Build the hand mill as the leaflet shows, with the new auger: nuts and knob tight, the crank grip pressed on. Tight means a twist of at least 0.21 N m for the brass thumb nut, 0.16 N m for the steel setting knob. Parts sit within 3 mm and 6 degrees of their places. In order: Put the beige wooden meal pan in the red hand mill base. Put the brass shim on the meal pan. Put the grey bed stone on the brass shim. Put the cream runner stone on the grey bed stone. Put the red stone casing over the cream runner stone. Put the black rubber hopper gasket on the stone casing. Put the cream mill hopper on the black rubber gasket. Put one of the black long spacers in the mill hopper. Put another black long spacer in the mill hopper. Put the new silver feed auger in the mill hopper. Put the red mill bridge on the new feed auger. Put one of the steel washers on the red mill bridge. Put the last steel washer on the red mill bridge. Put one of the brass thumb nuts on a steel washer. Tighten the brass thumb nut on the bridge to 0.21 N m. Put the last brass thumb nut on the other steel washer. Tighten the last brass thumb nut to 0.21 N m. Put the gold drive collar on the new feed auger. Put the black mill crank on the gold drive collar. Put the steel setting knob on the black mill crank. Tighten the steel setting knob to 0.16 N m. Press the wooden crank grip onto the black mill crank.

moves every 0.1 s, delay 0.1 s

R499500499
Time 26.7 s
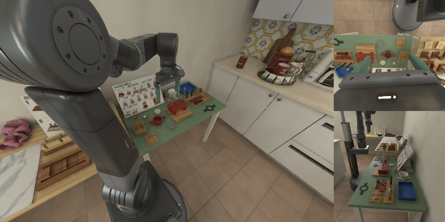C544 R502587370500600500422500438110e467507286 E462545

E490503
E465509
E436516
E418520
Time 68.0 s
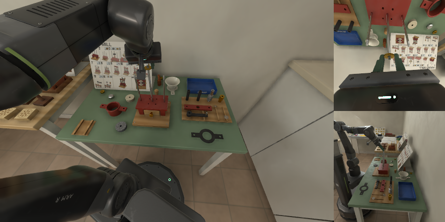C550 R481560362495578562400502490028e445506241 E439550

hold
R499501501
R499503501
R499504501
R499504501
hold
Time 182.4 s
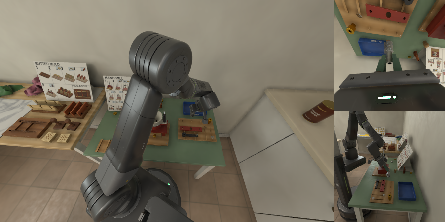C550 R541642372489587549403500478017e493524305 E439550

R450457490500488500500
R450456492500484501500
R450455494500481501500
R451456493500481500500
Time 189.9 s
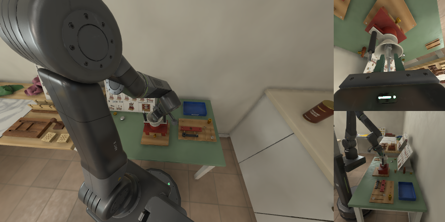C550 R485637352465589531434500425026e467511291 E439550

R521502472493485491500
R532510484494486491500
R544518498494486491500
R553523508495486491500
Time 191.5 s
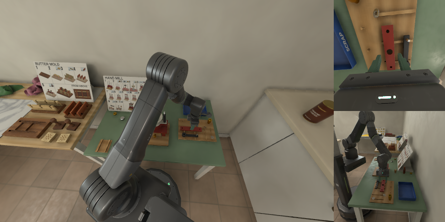C550 R546678361500600500492500400047e501546327 E439550

hold
hold
R499500500
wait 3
R499505500
R500511499
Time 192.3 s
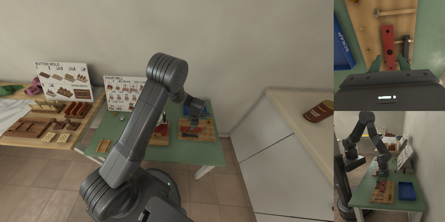C550 R546679362500600500492500400047e501547328 E439550

R500517499
R500519500
R500515500
R500509500
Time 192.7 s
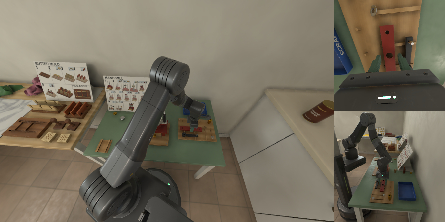C550 R547686362500600500492500400047e503552331 E439550

R499504499
hold
hold
R499499499500500500460
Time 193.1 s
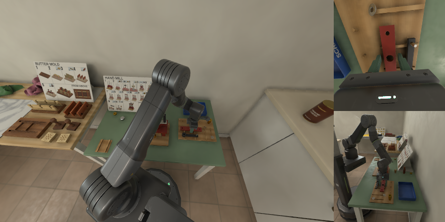C550 R547688362500600500492500400047e504553331 E439550

R499499499500500500460
R499499500500500500460
R499499500500500500460
R499499500501500500490
R499499500501500500490
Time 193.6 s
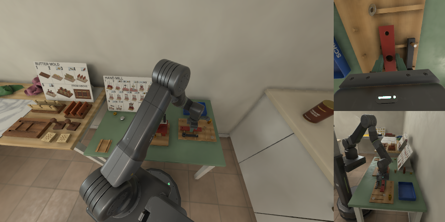C550 R547688362500600500492500400033e504553331 E439550

R499499499500500500490
hold
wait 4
R498490500
R497478501
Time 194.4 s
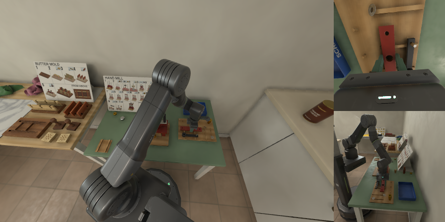C550 R547688361500600500492500400033e503552330 E439550

R491460503
R484447504
R472444506
R463448507
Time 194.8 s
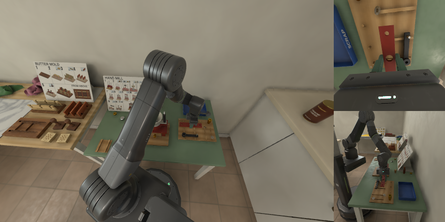C550 R542669363500600501492501400033e493538323 E439550

R457451509
R454453511
R453454511
R454454510
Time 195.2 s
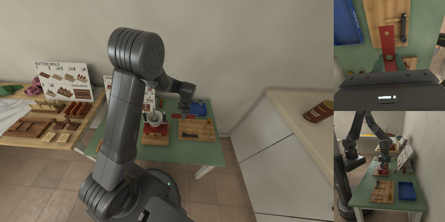C550 R524648367500600500492500400033e477524315 E439550

R457452508
R459449506
R457451500
R454456492
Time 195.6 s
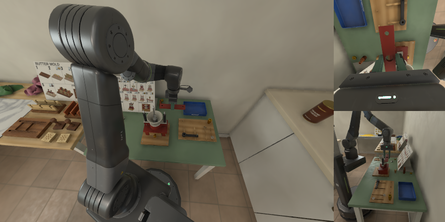C550 R505627370500600500492500400033e464515303 E439550

R452466483
R454476478
R463488479
R473498484
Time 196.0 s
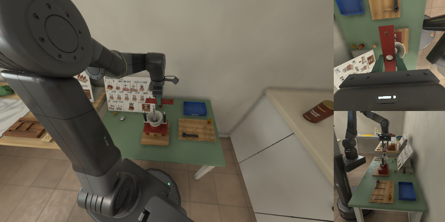C550 R486614363501600501492501400033e455508287 E439550

R485510491
R495518496
R499524499
R500525499
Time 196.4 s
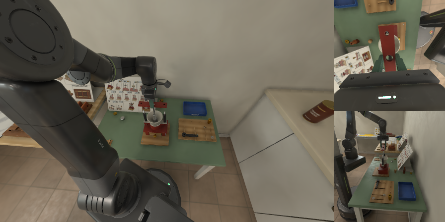C550 R481620360500600500492500400033e454509289 E439550

R499522499
R499517499
R500509499
hold
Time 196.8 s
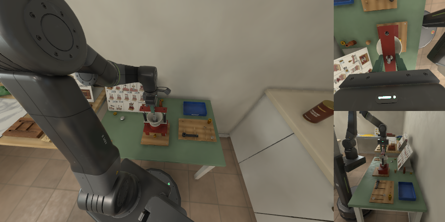C550 R481629360500600500492500400033e455510294 E439550

hold
hold
R499499499
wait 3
R500500500
R500501501
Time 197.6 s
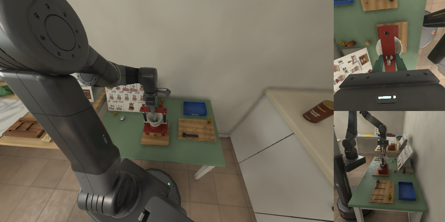C550 R481629360500600500492500400033e455510294 E439550

R500502501
R499503500
R499504499
R500504499
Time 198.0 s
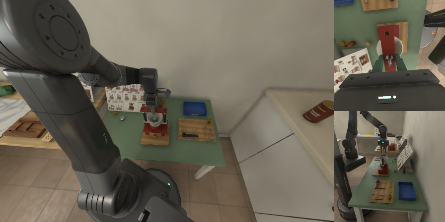C550 R481630360500600500492500400033e455511295 E439550

R500504499
R500504499
R499504499
R499504500
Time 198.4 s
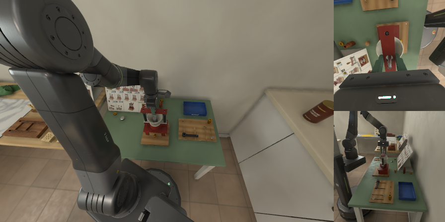C550 R481633360500600500492500400033e455511297 E439550

R500504500
R500504499
R499504499
R499504499
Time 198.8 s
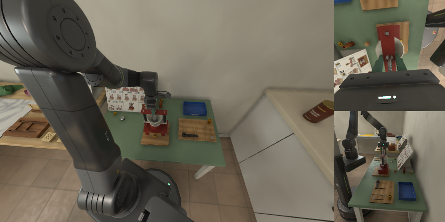C550 R481635360500600500492500400033e456512298 E439550

R499504499
R499504499
R499499499
hold
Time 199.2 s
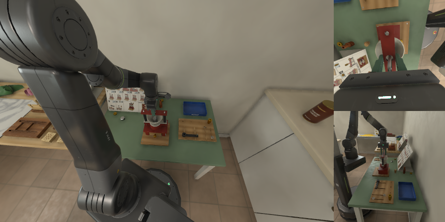C550 R481636361500600500492500400033e456512299 E439550

hold
hold
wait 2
R498499500
R497500499
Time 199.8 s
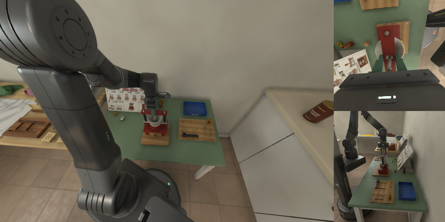C550 R481636360500600500492500400033e456512299 E439550

hold
R498500498
R500500497
R501500498
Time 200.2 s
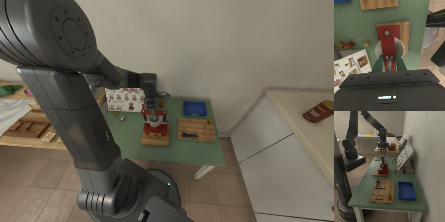C550 R481636360500600500492500400033e456512298 E439550

R502500500
R502500501
R501499502
R500499502
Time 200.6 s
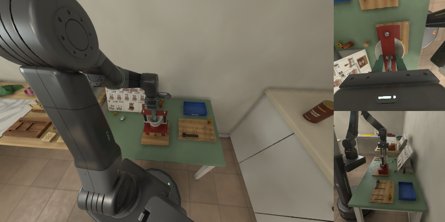C550 R481636360500600500492500400033e456513299 E439550

R499498502
R498498502
R497499501
R497499500
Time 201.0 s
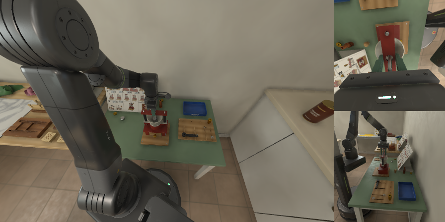C550 R481636361500600500492499400033e456513300 E439550

R499499500
R500498500
hold
hold
R500499500
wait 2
R499499499
hold
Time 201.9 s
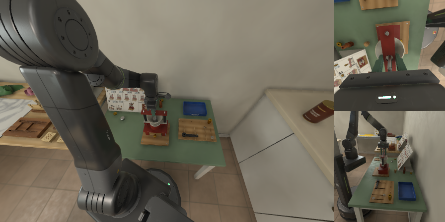C550 R481636360500600500492500400033e456512299 E439550

R500500498
R500502498
R499503498
R499503499
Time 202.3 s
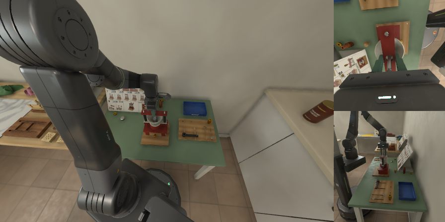C550 R481637360500600500492500400033e456513300 E439550

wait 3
R500499499500500500514
R500499499500500500509
hold
hold
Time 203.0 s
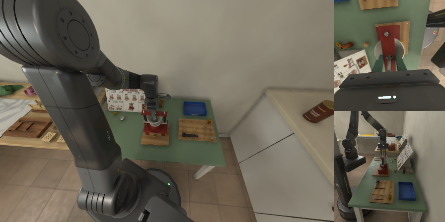C550 R481638360500600500492500400033e456513300 E439550

hold
R499500499
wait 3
R499492499
R501485499
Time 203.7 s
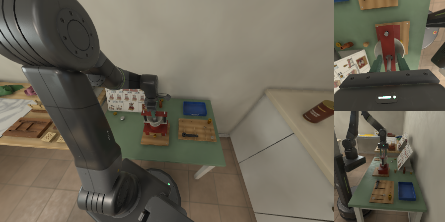C550 R481637360500600500492500400042e456512299 E439550

R508483498
R519484498500500500491
R537486497500501500500
R551489496
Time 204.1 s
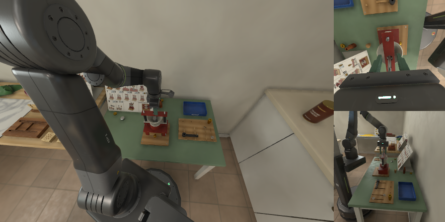C550 R490630359500600500492500400033e459511296 E439550

R559495495500502500500
R561501495500503499500
R561510494500505499500
R559519493500507499500
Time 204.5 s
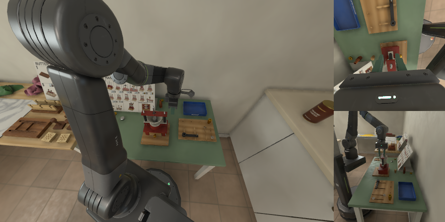C550 R516630357500600500487500401033e470515300 E439550

R555530492500509499500
R550538492500512499500
R546542492500517499500
R544543492500521499500
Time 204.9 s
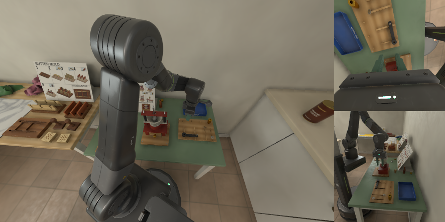C550 R539646354500600500469500405033e486524309 E439550

R546542491500525499500
R548539489500529499500
R549535488500532499500
R549532488500533500500
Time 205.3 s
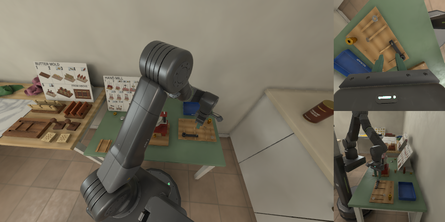C550 R560663350500600500433500426033e504538315 E439550

R548529488500533500500
R547527489500532499500
R538522491500526499500
R526518494500518499500
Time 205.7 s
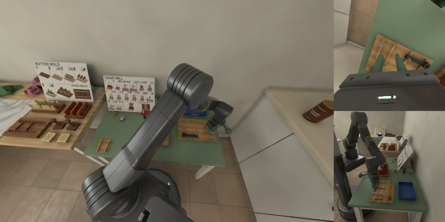C550 R580675345499600500407499464033e519552316 E439550

R514513497500510499500
R505509499500504499500
R500504499
R499501499
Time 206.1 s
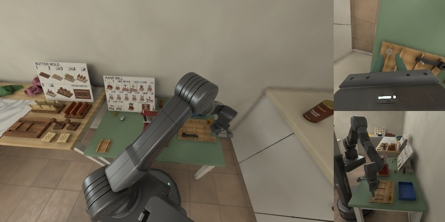C550 R584679344500600500404500473033e522557316 E439550

hold
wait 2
R499504500
R500511500
R501516500
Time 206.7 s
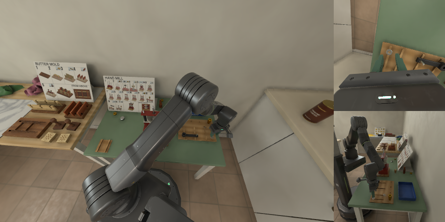C550 R584681344500600500404500473033e523558317 E439550

R501518500
R499515499
R498509499
R499503499
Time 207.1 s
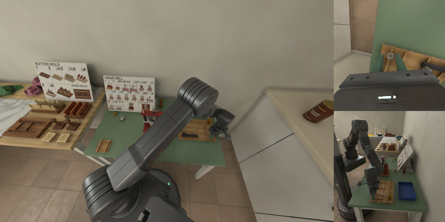C550 R585688344500600500404500473033e525563318 E439550

R499501500
hold
R499499500500500500467
hold
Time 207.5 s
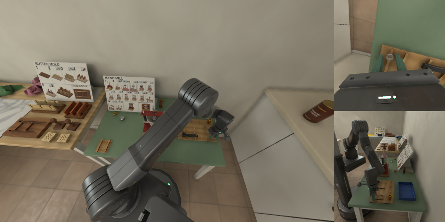C550 R585689344500600500404500473033e525563318 E439550

hold
hold
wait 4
R498493500
R495487501
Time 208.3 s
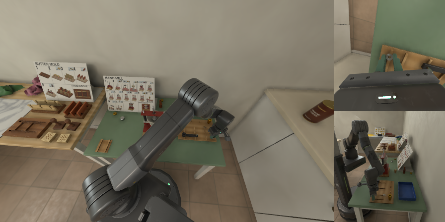C550 R585688344500600500404500473019e525562318 E439550

R484480502500499500500
R472476504500498500500
R461471507500495500500
R454468510500492500500
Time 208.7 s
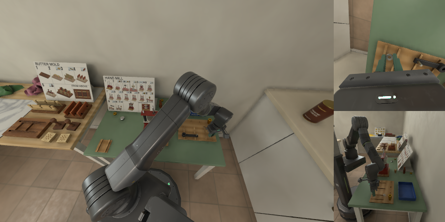C550 R576680346500600500404500470019e516551318 E439550

R451464510500489500500
R451462509500486500500
R451461507500483501500
R451460507500482501500
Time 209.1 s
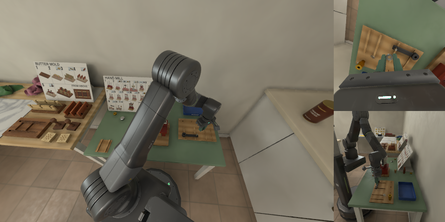C550 R556664350501600500412501453019e500535315 E439550

R450459508500482501500
R449460509500482500500
R449462509500483500500
R448463509500484501500
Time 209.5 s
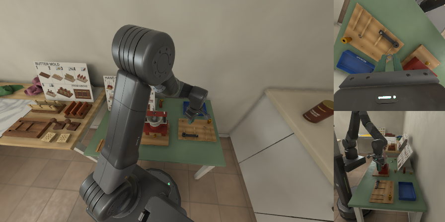C550 R534647353501600501427501431019e482522308 E439550

R447464509499487501500
R446467508499490501500
R448472507500493500500
R452478506500496500500
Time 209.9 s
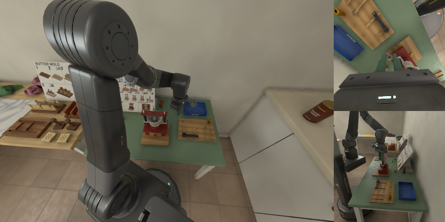C550 R512632357500600500441500419019e466513299 E439550

R463486504500498501500
R475493502500499501500
R487501501
R495506500
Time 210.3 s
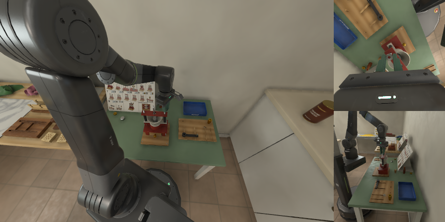C550 R498627359500600500444500417019e461511295 E439550

R499506499
R499502499
hold
hold
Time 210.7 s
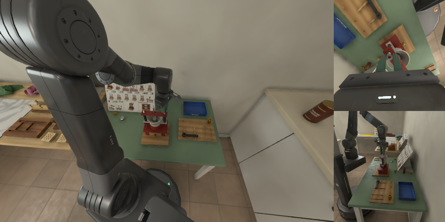C550 R497629359500600500444500417019e461512296 E439550

hold
R500500500
R500501501
R500502501
R499503501
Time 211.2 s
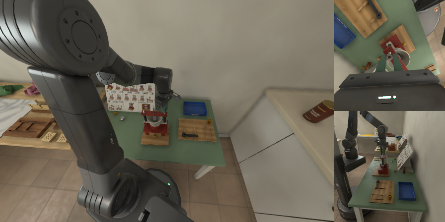C550 R497629359500600500444500417019e461512297 E439550

R499504500
R499505499
R499505499
R499504499
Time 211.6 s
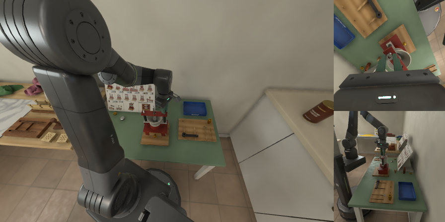C550 R497631360500600500444500417019e462513298 E439550

R499499499
hold
hold
hold
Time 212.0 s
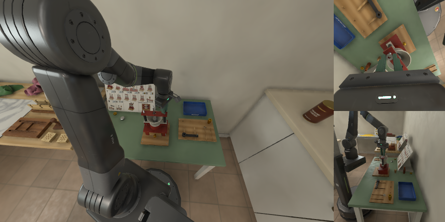C550 R497631359500600500444500417019e462512298 E439550

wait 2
R498500500
R497501501
R498501500
R499502498
R501502497
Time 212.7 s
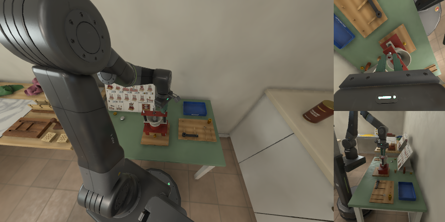C550 R497631360500600500443500417019e462512298 E439550

R502502496
R503502497
R503502499
hold
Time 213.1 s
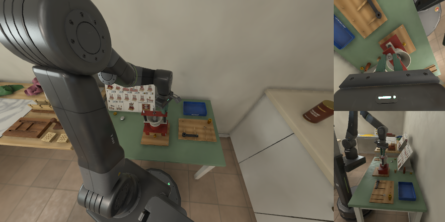C550 R498632359500600500444500417019e462513298 E439550

R501499502
R500499503
R498499503
R497499503
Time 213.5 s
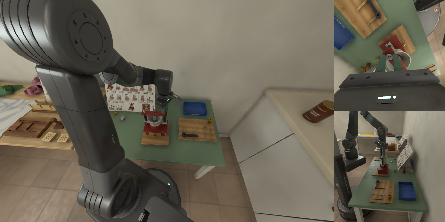C550 R498632359500600499444499417019e462513299 E439550

R497499502
R498499501
R500499500
hold
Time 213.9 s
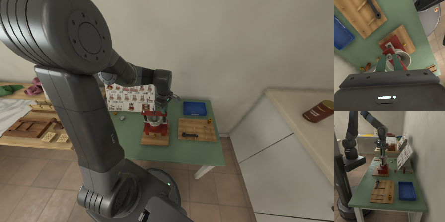C550 R497632359500600499443499418019e462513299 E439550

hold
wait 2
R499500499
R499501499
R499503500
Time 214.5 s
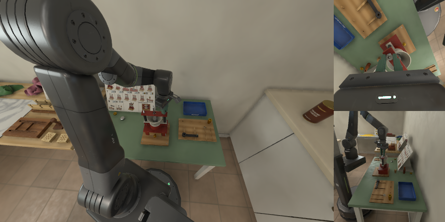C550 R497632359500600500444500417019e462513298 E439550

R499504500
R499505500
R499505500
R499505500
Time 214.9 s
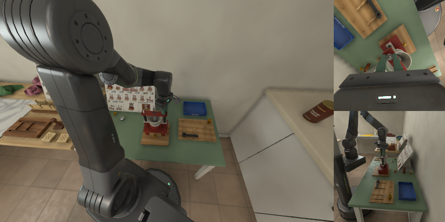C550 R497634359500600500444500417019e462513300 E439550

R499505500
R499504500
R499502500
hold
